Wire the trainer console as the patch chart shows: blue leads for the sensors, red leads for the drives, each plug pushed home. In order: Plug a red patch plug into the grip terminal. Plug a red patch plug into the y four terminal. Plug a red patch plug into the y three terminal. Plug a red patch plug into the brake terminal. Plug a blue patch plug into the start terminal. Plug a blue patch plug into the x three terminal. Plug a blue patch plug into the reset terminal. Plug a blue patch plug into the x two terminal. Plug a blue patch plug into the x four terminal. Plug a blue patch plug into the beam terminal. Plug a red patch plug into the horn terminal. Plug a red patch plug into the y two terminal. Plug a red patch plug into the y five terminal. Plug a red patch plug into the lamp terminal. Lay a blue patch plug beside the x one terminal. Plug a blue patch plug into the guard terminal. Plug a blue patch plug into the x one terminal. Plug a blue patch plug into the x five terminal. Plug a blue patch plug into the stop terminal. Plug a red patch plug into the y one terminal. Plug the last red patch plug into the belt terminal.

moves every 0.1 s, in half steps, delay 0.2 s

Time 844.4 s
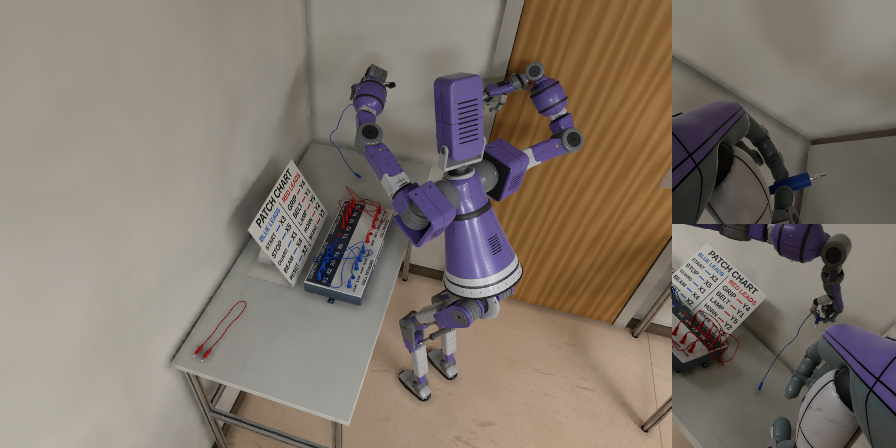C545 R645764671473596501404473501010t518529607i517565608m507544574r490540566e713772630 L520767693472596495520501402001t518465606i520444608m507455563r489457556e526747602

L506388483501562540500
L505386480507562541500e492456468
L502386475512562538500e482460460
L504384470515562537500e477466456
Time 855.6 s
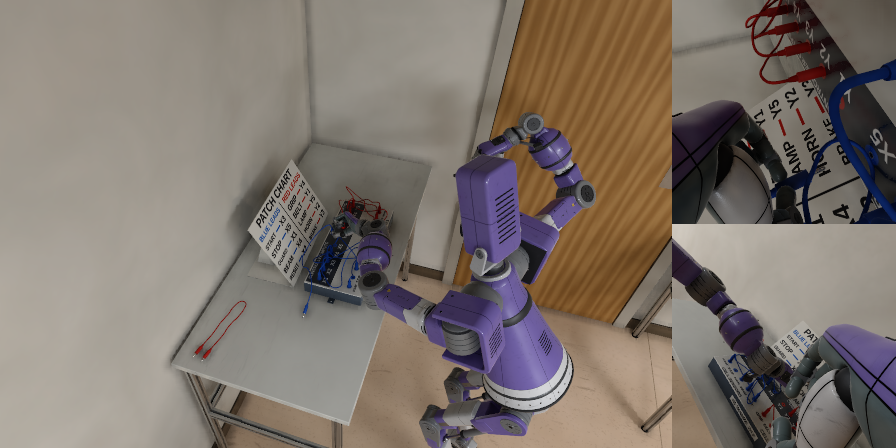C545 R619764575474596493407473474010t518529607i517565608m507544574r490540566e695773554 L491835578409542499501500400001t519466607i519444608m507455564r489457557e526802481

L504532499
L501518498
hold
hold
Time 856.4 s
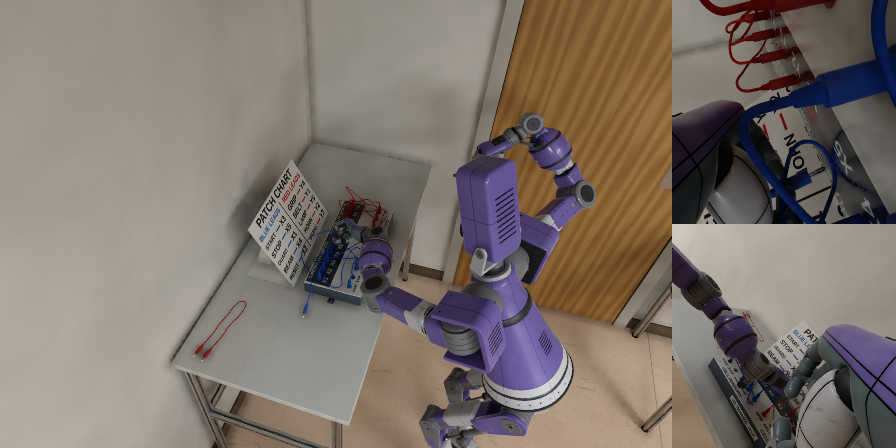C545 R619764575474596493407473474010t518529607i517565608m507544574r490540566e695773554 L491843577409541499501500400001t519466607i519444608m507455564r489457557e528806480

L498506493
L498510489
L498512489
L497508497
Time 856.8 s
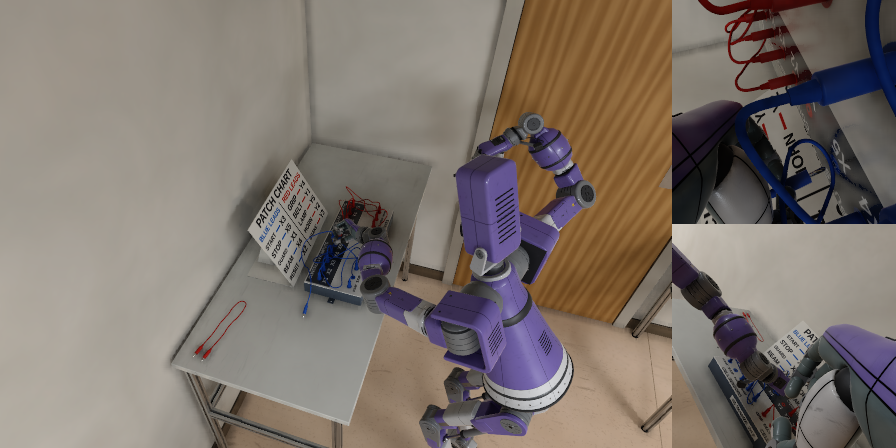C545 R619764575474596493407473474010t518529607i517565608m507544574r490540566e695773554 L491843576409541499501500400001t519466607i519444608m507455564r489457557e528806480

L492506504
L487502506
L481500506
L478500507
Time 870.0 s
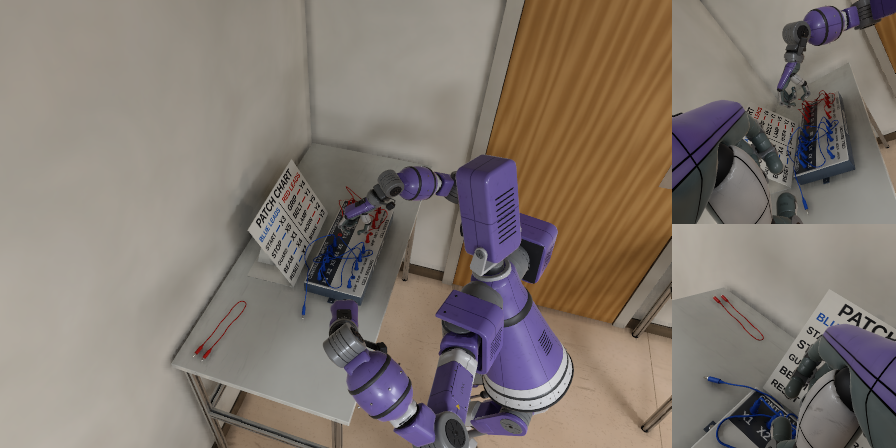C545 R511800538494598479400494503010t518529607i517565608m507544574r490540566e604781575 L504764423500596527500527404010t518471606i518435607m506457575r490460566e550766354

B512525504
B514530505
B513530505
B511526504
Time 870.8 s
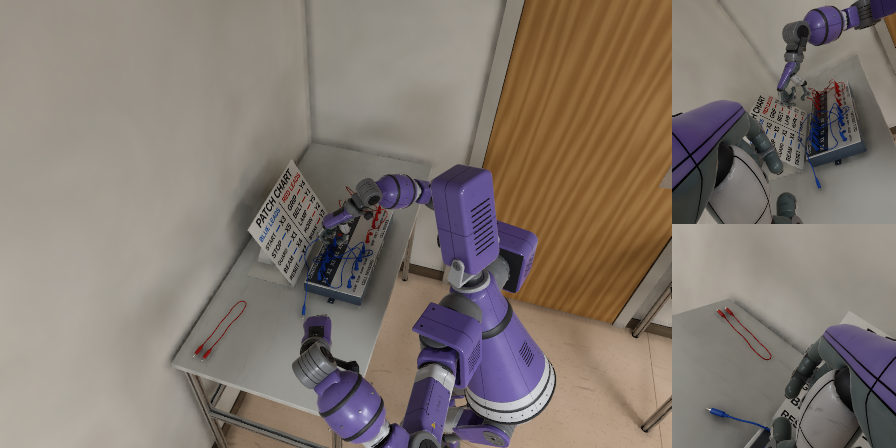C545 R493801527494598479400495501010t518529607i517565608m507544574r490540566e586781566 L487765412500596527502527404010t518471606i518435607m506457575r490460566e536766344

hold
hold
hold
hold
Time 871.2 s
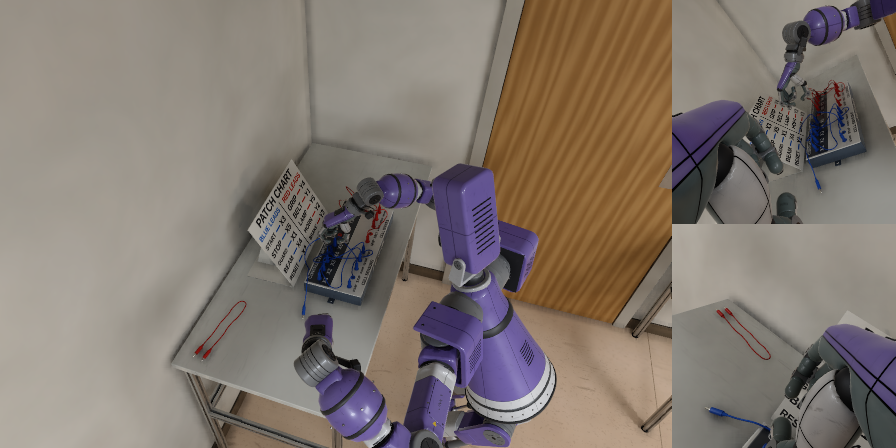C545 R494800528494598479400494501010t518529607i517565608m507544574r490540566e586781566 L488764413500596527502527404010t518471606i518435607m506457575r490460566e536766344

hold
hold
hold
R483516494
R465532486
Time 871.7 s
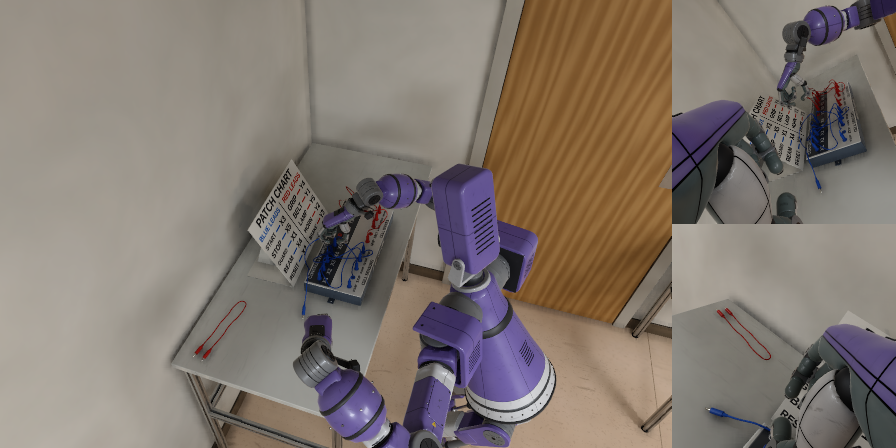C545 R494800528494598479400494501010t518529607i517565608m507544574r490540566e586781566 L488764413500596527502527404010t518471606i518435607m506457575r490460566e536766344

R442556478499502497500
R427570473497504497500
R425584472497506497500
R432588475497506497500
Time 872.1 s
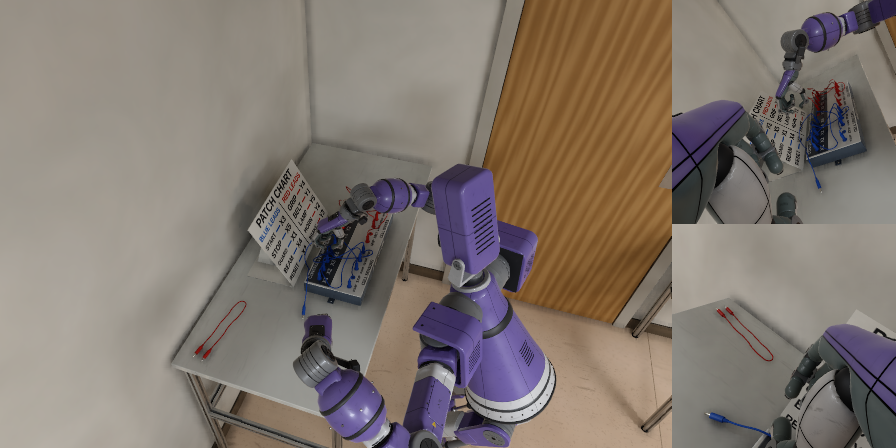C545 R487806525495598479400495502010t518529607i517565608m507544574r490540566e580783563 L488764413499596527502527404010t518471606i518435607m506457575r490460566e536766344

R441590480496506499500
R450594485496506499500e466536463
R461604489497506497500
R471610492
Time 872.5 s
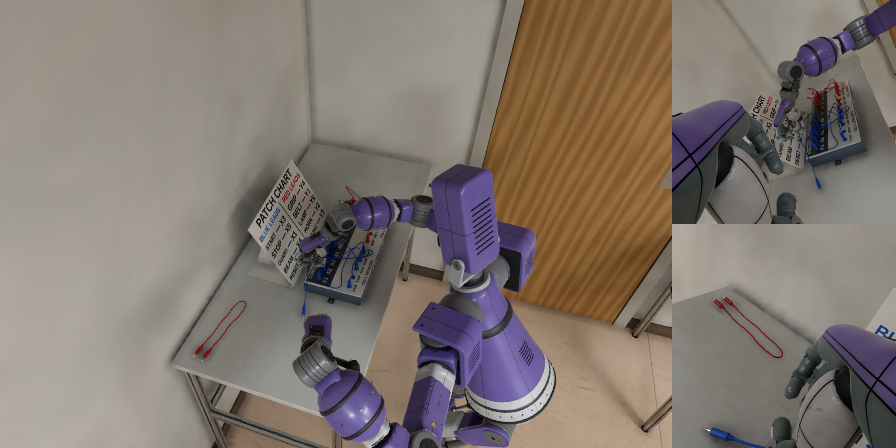C545 R473824520497597476400498505010t518529607i517565608m507544574r490540566e569791554 L488764413500596527502527404010t518471606i518435607m506457575r490460566e536766344

R482600496498504499500
R490582499
R496556501
R501536498
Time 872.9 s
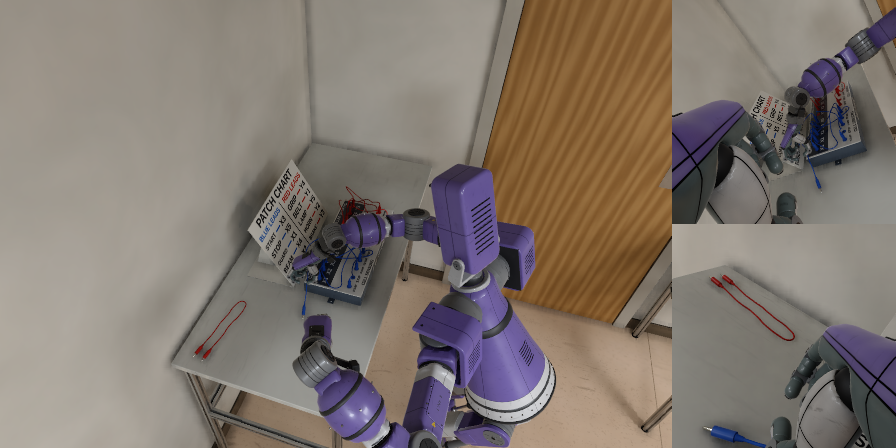C545 R467844518498597474400500508010t518529607i517565608m507544574r490540566e565800547 L488764413500596527502527404010t518471606i518435607m506457575r490460566e536766344

R502518501
hold
hold
hold
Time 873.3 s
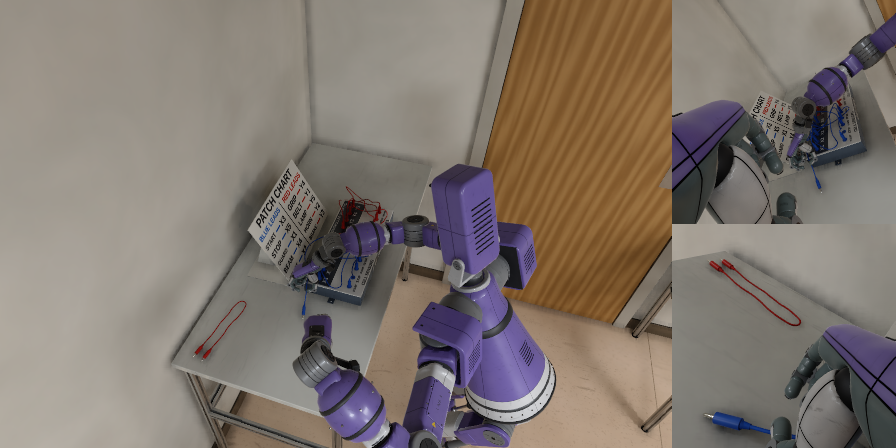C545 R467853518498597474400500509010t518529607i517565608m507544574r490540566e565804545 L488764413500596527502527404010t518471606i518435607m506457575r490460566e536766344

R499506483504502499500
R499514466511504499500
R498524449516504497500e482500479
R499532447518504498500e479502474
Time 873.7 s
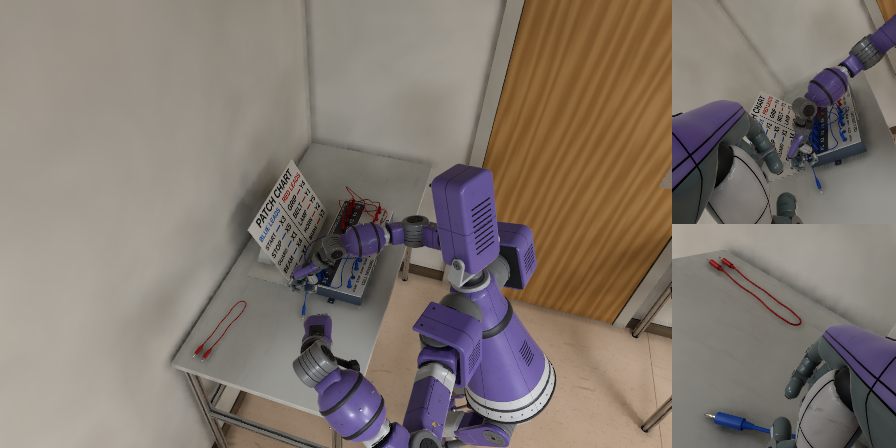C545 R467854516498597476400500510010t518529607i517565608m507544574r490540566e565804545 L488764413500596527502527404010t518471606i518435607m506457575r490460566e536766344

R501540460515504499500
R503544480511504499500
R503536497507502498500
R501526503
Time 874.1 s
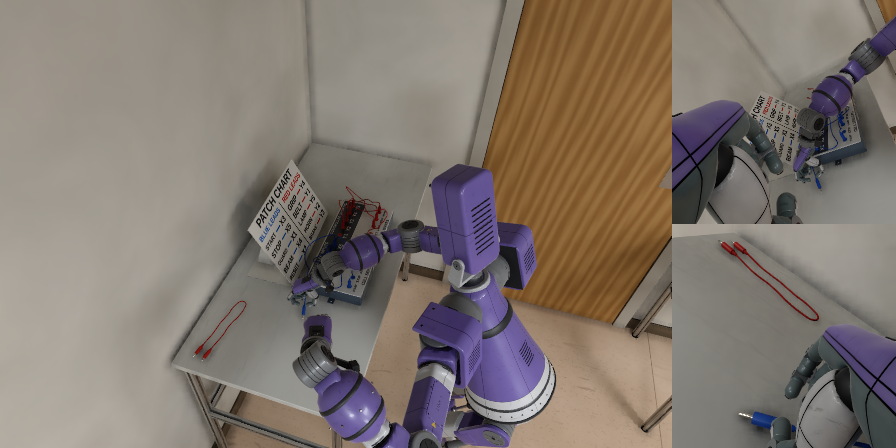C545 R467862508498599488401500513010t518529607i517565608m507544574r490540566e561806540 L488764413500596527502527404010t518471606i518435607m506457575r490460566e536766344

R500516506
R501512504
hold
R501502503
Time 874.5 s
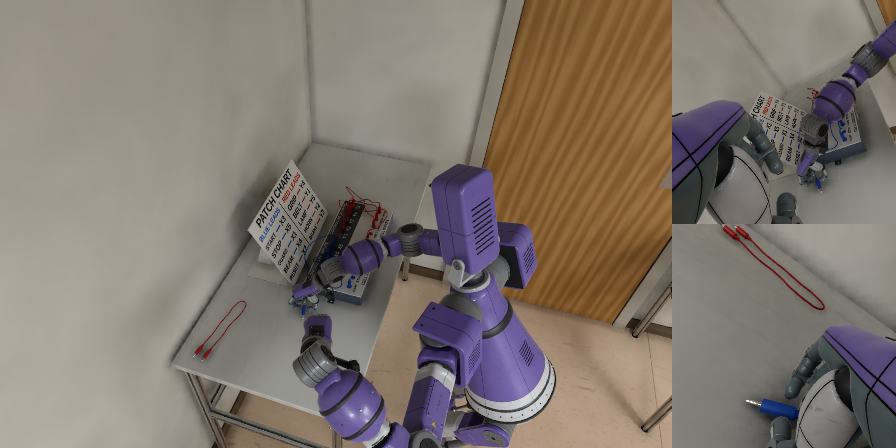C545 R467866508499599489401500513010t518529607i517565608m507544574r490540566e561808538 L488764413500596527502527404010t518471606i518435607m506457575r490460566e536766344

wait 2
Rt500503500i500497500
Rt500505500i501495500
hold
Ri501495500
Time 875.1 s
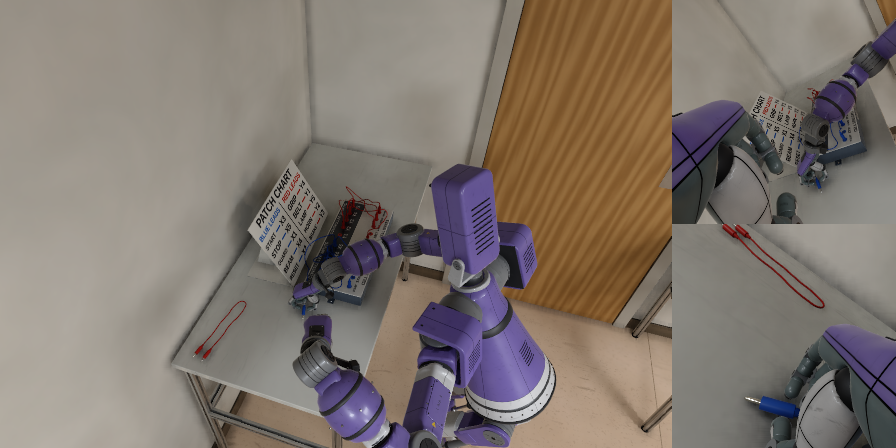C545 R467866509499599489401500513009t518530607i517565608m507544574r490540566e561808538 L488764413500596527502527404010t518471606i518435607m506457575r490460566e536766344

Ri500495500
Rt500501500i500495500
Rt500502500i500495500
Rt500500499i500499499
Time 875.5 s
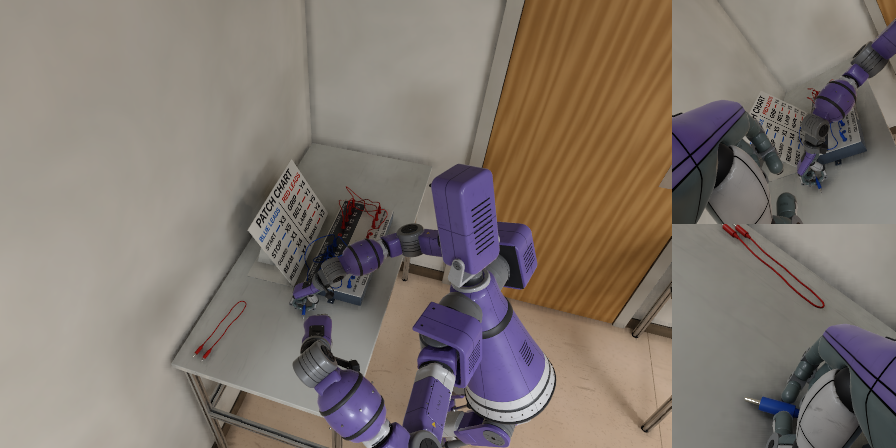C545 R467866509499599489401500513002t518534607i519558608m507544574r490540566e561808538 L488764413500596527502527404010t518471606i518435607m506457575r490460566e536766344

Rt501503497i501497497m500500498r500500498
Rt501506496i502494496m500500497r500500497
Rm500500497
Rt500507497i501492496m500500497r500500497
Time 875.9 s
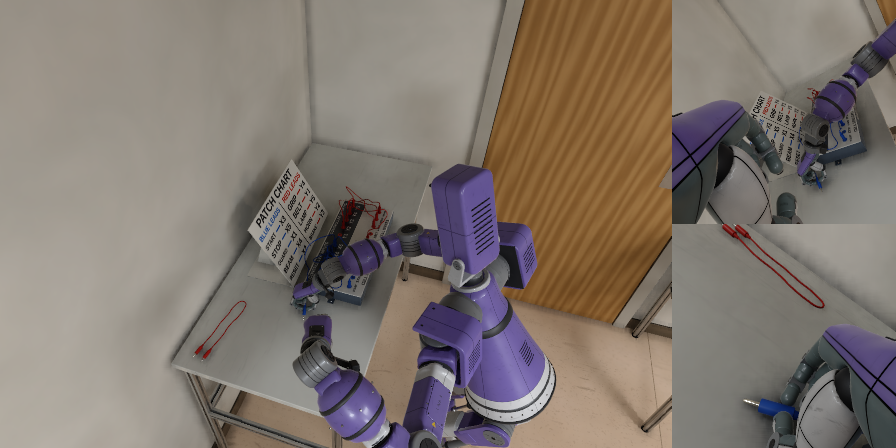C545 R467866509499599489401500513001t518534606i519556608m507544574r490540566e561808538 L488764413500596527502527404010t518471606i518435607m506457575r490460566e536766344

Rt500505498i500495497m500500497r500500497
Rt500503499i500496498m500500497
Rm500500497r500501497
Rm500500497
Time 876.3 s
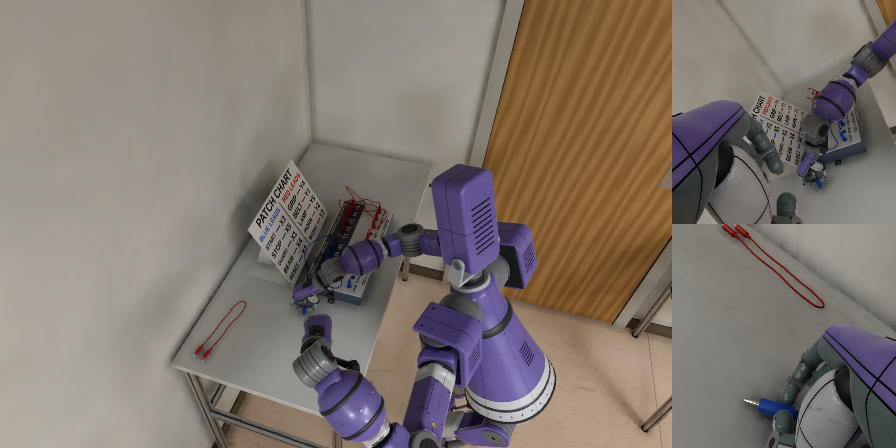C545 R467866509499599489401500513001t518534606i519556608m507544569r490540562e561808538 L488764413500596527502527404010t518471606i518435607m506457575r490460566e536766344

Rm500500497r500501498
hold
Rm500501499r500501498
hold
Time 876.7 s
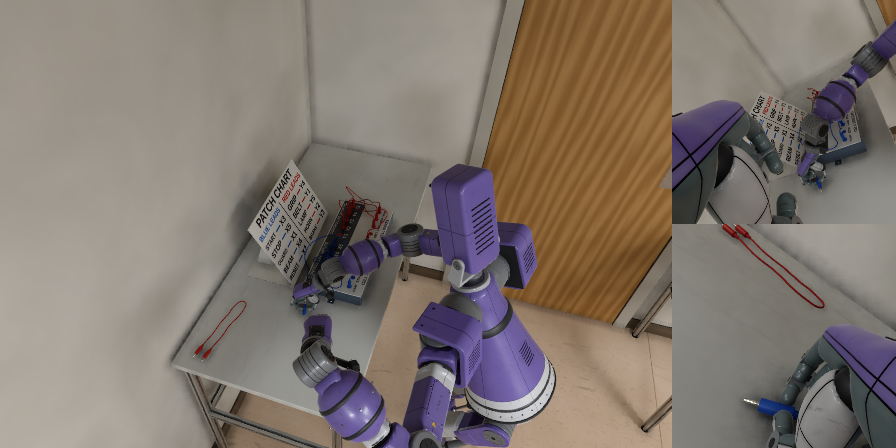C545 R467866509499599489401500513001t518534606i519556608m507544565r490542559e561808538 L488764413500596527502527404010t518471606i518435607m506457575r490460566e536766344

R500494500
R500484500
R502468501
R502452501
R500432500504500499500
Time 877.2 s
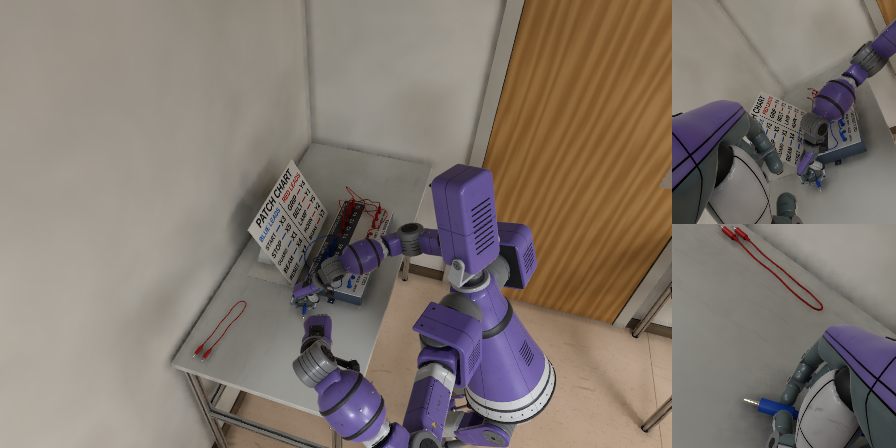C545 R467864509499599489401500513001t518534606i519556608m507545565r490542557e561808539 L488764413500596527502527404010t518471606i518435607m506457575r490460566e536766344

R498414499513500498500e486448510
R502392501527500496500t500504498e477428507
R509380503538500494500t500505498i501495497m500500499e473414499
R520372509549500493500t500506498i501494497e472406495
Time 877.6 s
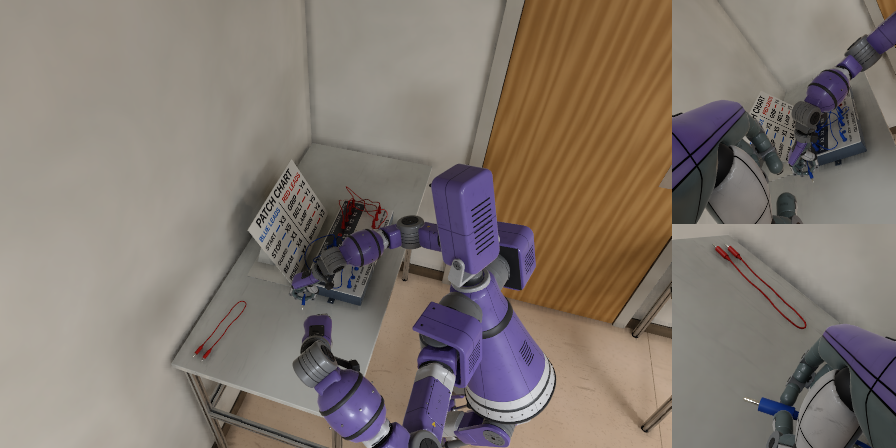C545 R467849509499600495401500514001t518534606i519556608m507545565r490542557e560801541 L488764413500596527502527404010t518471606i518435607m506457575r490460566e536766344

R533376515556502491500t500507497i501493496r500501499e478404490
R552396528563502490500i501492496m500500499e489414496
R569410540567502489500t500508496e501420504
R585444554567502489500i502492495e512440515
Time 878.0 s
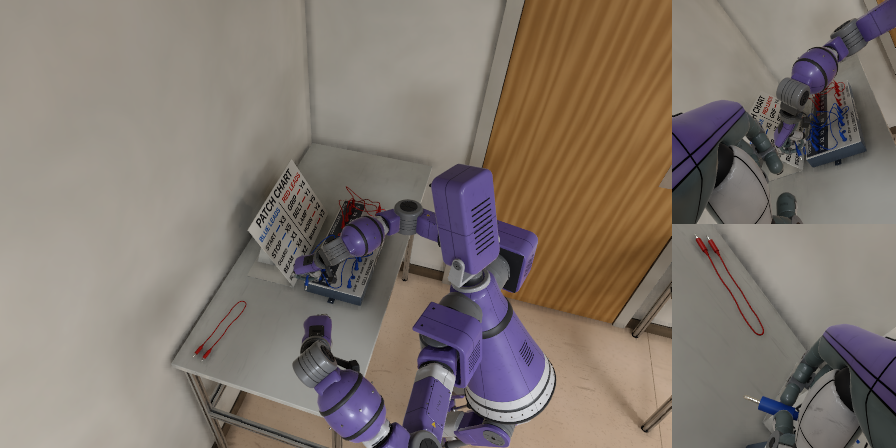C545 R473824513504596529401499514001t518535606i519556608m507545564r490543556e556783541 L488764413500596527502527404010t518471606i518435607m506457575r490460566e536766344

R593470563565502488500e523454525
R600496567561502487500e530468531
R605516569559502488500
R598542565552502490500e525488525
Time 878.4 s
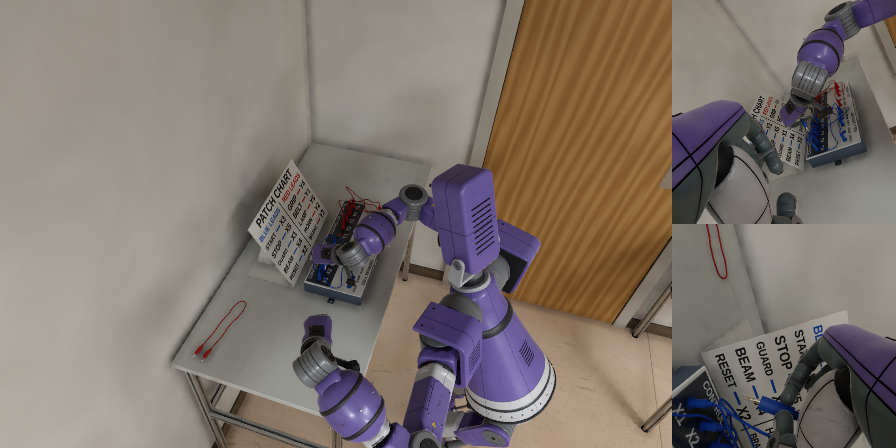C545 R490813525510572569401499515001t518535606i520556608m507545563r490543556e558770544 L488764413500596527502527404010t518471606i518435607m506457575r490460566e536766344

R586566557543502491500e513498513
R557580536527502494500e499520502
R528584516514502496500e489542494
R507566504
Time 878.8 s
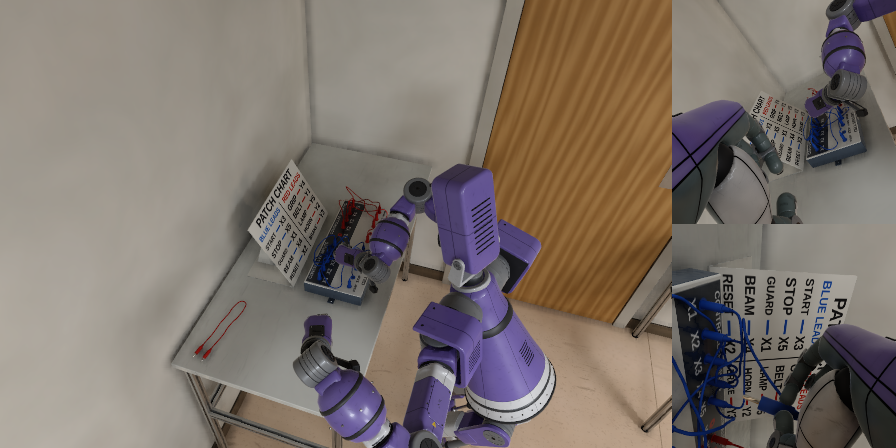C545 R509821538513545588401499515001t518535606i520556608m507545563r490543556e563767550 L488764413500596527502527404010t518471606i518435607m506457575r490460566e536766344

R502548501t501507497i500493496e496540499
R500522500t501506497i500494497e501526503
Rt501503498i500496498
hold
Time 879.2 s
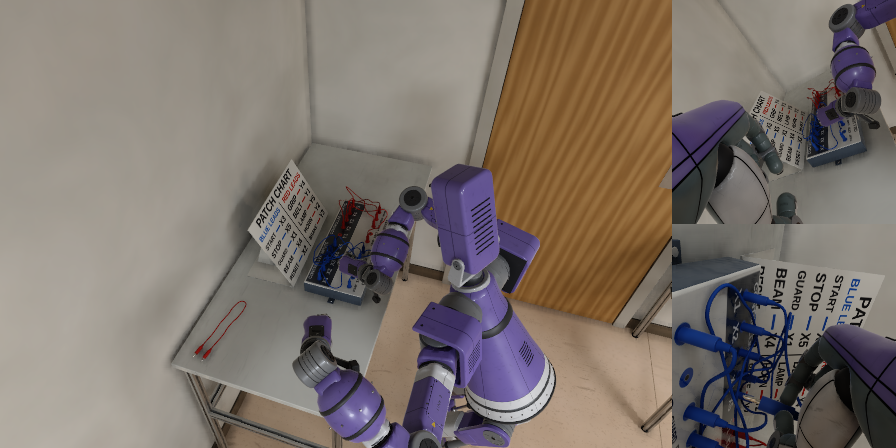C545 R511833539514542590401500516001t518535606i519556608m507545563r490543556e562775549 L488764413500596527502527404010t518471606i518435607m506457575r490460566e536766344

Rm500500501r500499501
R500502500
R501510496
R502520494
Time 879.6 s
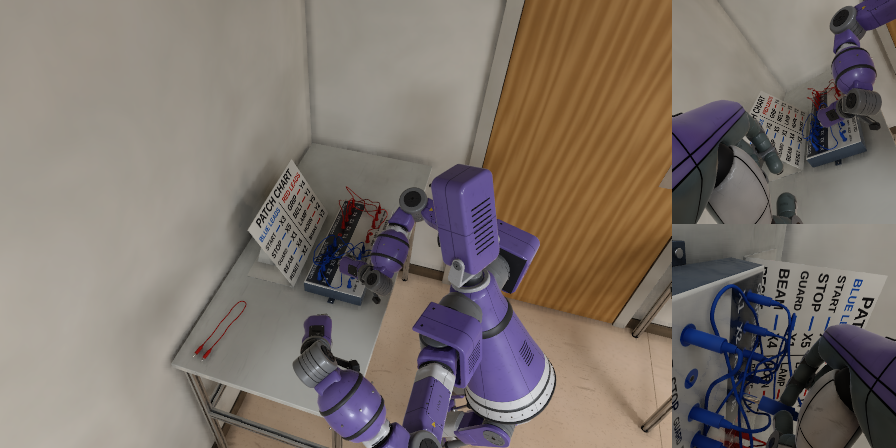C545 R511833540514542590401500516001t518534606i519556608m507545563r490543556e562777549 L488764413500596527502527404010t518471606i518435607m506457575r490460566e536766344

R503534492
R504540495
R503538497
R501528498
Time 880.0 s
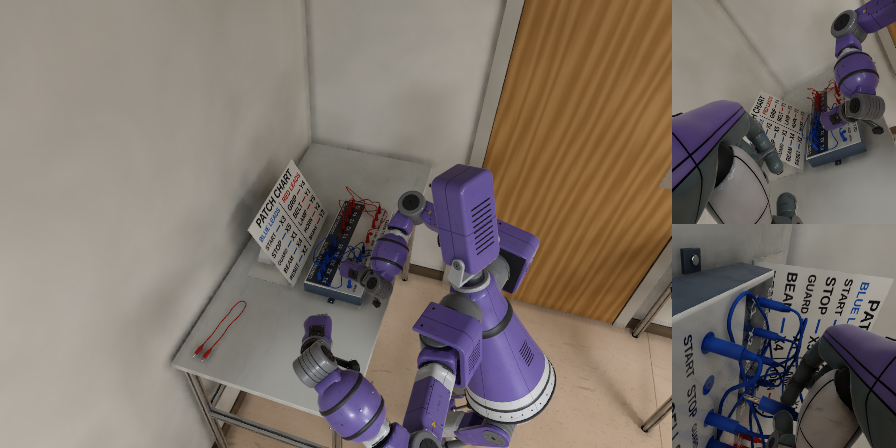C545 R511838538514542590401500516001t518534606i519556608m507545564r490542557e561780548 L488764413500596527502527404010t518471606i518435607m506457575r490460566e536766344

R501516498
hold
hold
hold
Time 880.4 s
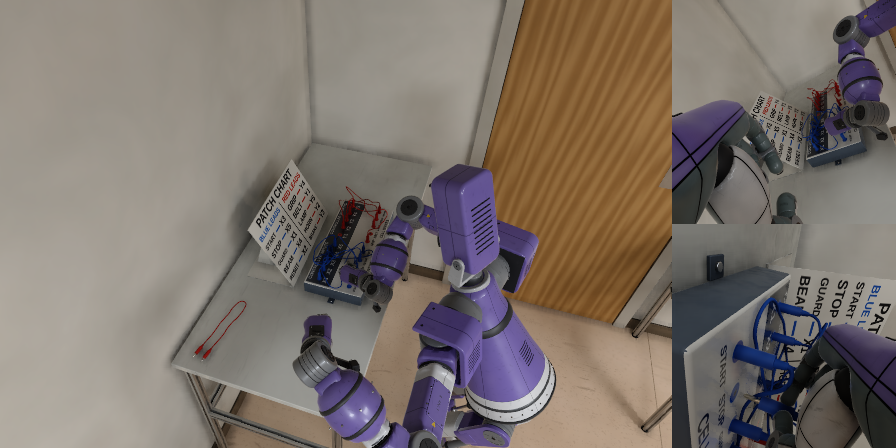C545 R512843538514542590401500516001t518534606i519556608m507545564r490542557e561784547 L488764413500596527502527404010t518471606i518435607m506457575r490460566e536766344

R499502502
R501506504
R501510504
R499512502
R499512497
R499510497
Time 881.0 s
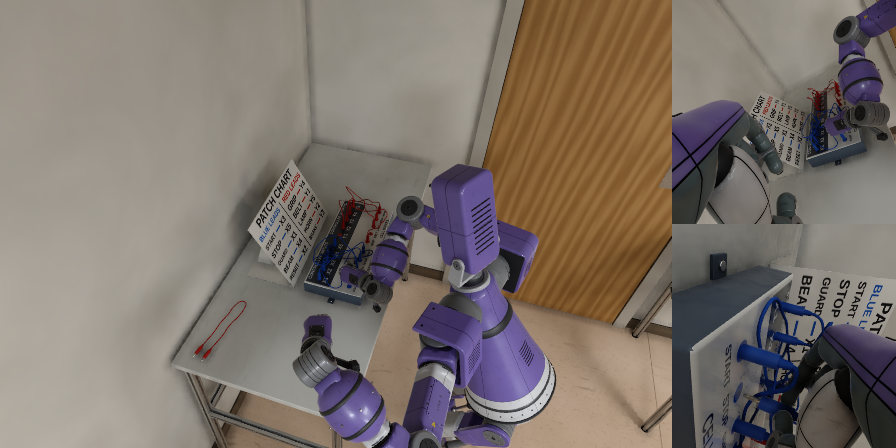C545 R512844539514542590401500516001t518534606i519556608m507545564r490542557e561785547 L488764413500596527502527404010t518471606i518435607m506457575r490460566e536766344

R499506497
R497504497
R497504495
R499504497
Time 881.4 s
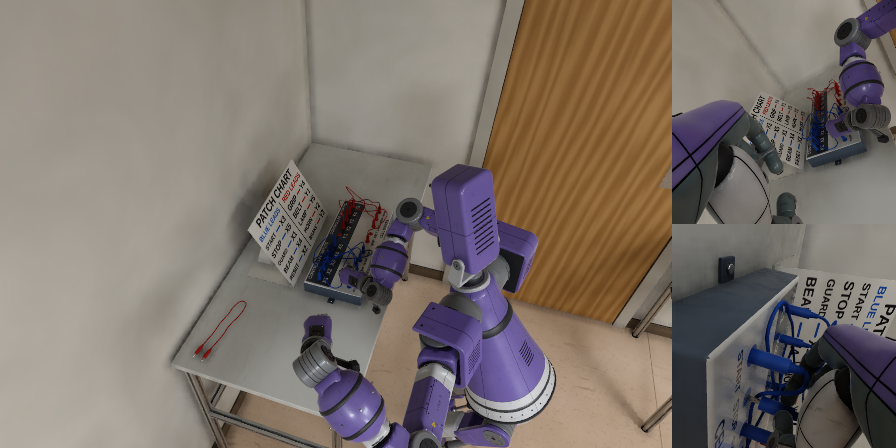C545 R511846538514542590401500516001t518534606i519556608m507545564r490542557e560786547 L488764413500596527502527404010t518471606i518435607m506457575r490460566e536766344

Rt500504498i501495497
Rt500505498i501494497
Rt500506498i501493496m500500499r500501499
R500502500t501507497
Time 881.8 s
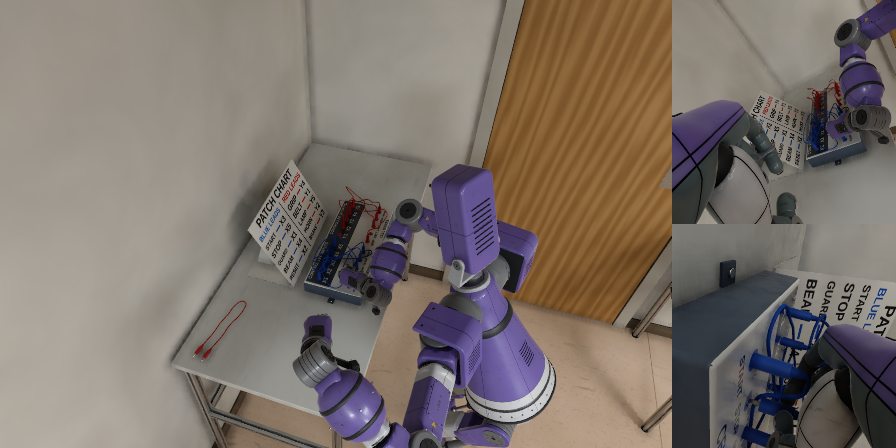C545 R511846538514542590401500516001t518534606i519556608m507545564r490542557e560786546 L488764413500596527502527404010t518471606i518435607m506457575r490460566e536766344

Rt501508497i502492495
Rt501508496
R500504500t501511495i502489493e497496497
R500510500t502516491i503485489
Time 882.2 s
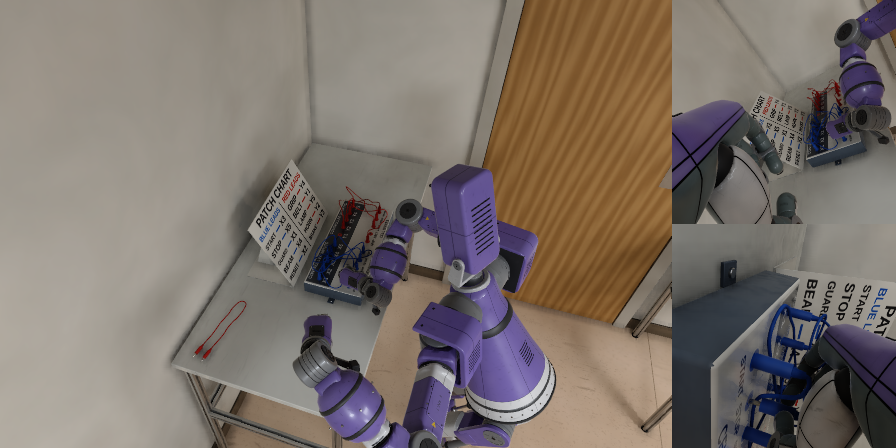C545 R511847538514542590401500516001t517534606i519556608m507545563r490543556e560787546 L488764413500596527502527404010t518471606i518435607m506457575r490460566e536766344

R500518500i501484489
R503524499t503517490i500483489
R502524501t504518490
R502526501
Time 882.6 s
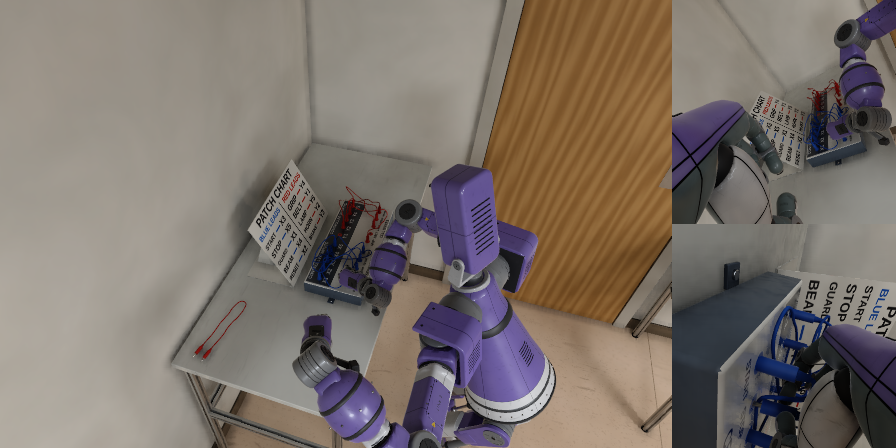C545 R511848538514542590401500516000t515535607i520556608m507545563r490543556e560787546 L488764413500596527502527404010t518471606i518435607m506457575r490460566e536766344

R502526501
R500522500
hold
hold
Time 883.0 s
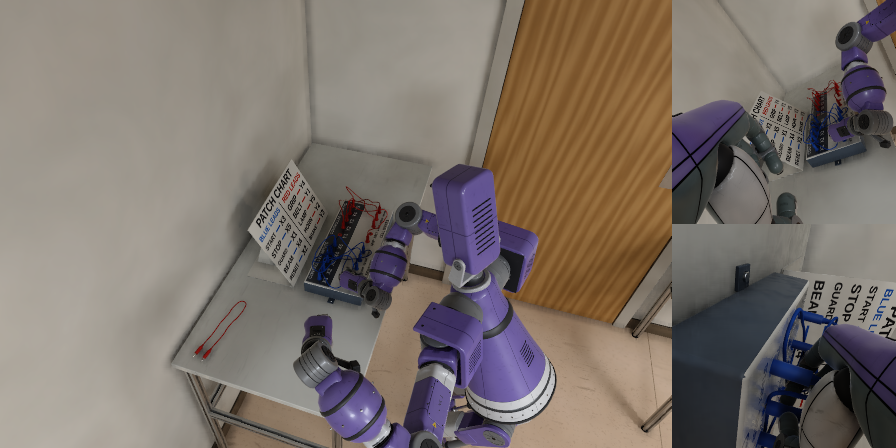C545 R511851538514542590401499516000t513535606i519556609m506545562r490543556e560789545 L488764412500596527502527404010t518471606i518435607m506457575r490460566e536766344

R500510500
R500502500
R498492499
R498484499
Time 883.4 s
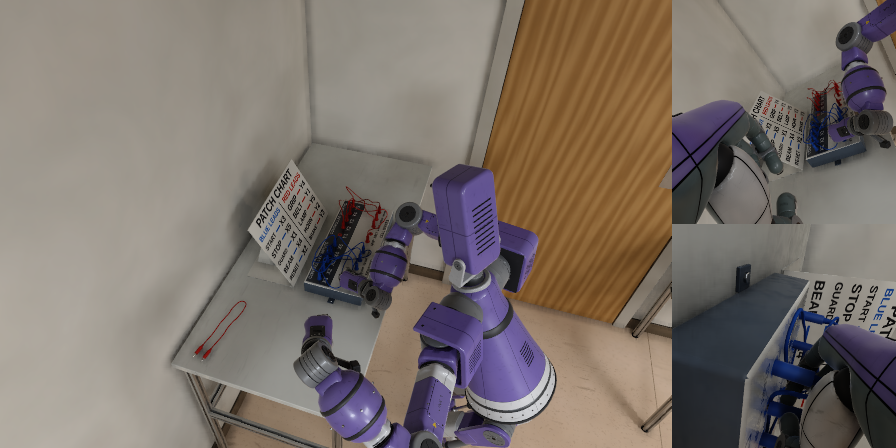C545 R511851538514543589401499516000t513535606i518556609m506545562r490543556e560789545 L489764413500596527502527404010t518471606i518435607m506457575r490460566e536766344

R498480499
R498478499
R498482499
R500488500e498486499
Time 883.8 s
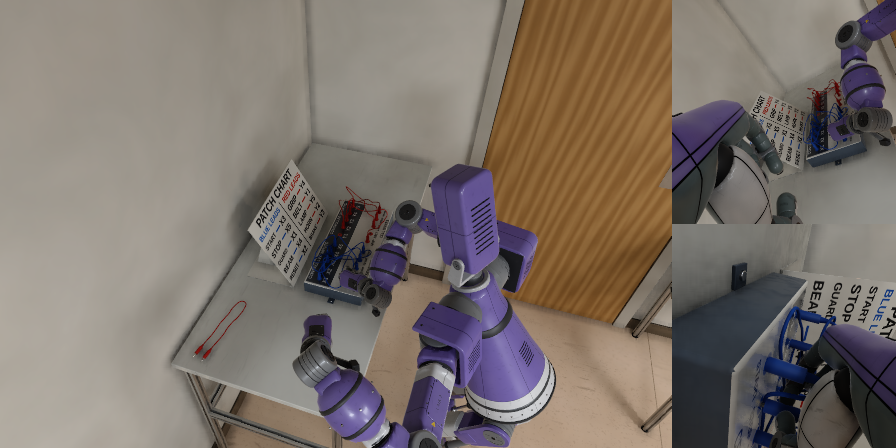C545 R511849538514542589401500516000t516535607i519555609m507545562r490543556e560788546 L488764413500596527502527404010t518471606i518435607m506457575r490460566e536766344

hold
Rt503512494i502488492m500501499r500500499
Rt503509496i502490494
hold
